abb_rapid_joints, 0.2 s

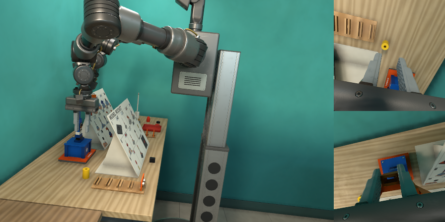R joints 104 -20 -113 75 -69 -5 5, 561 112 290, 42 0 -91, 1 -100 0, 29. L joints 108 47 -128 117 -62 0 66, 453 344 229, 0 0 -100, 100 0 0, 28. Torso joints 851. Base. Camera 120 1257 546, 2 -97 -23, -99 -4 10
T_ROB_R: MoveAbsJ [104.2,-19.6,-112.9,75.1,-68.7,-5.0,5.5], vmax, fine, tool0;
T_ROB_R: g_MoveTo 28.9;
T_ROB_L: MoveAbsJ [107.9,46.7,-128.4,116.5,-62.0,0.2,65.6], vmax, fine, tool0;
T_ROB_L: g_MoveTo 28.4;
Set_torso [851.2];
Set_base [0.0,0.0,0.0];

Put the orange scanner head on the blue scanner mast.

T_ROB_R: MoveAbsJ [103.9,-19.5,-113.0,75.2,-68.5,-5.2,5.5], vmax, fine, tool0;
T_ROB_R: g_MoveTo 1.1;
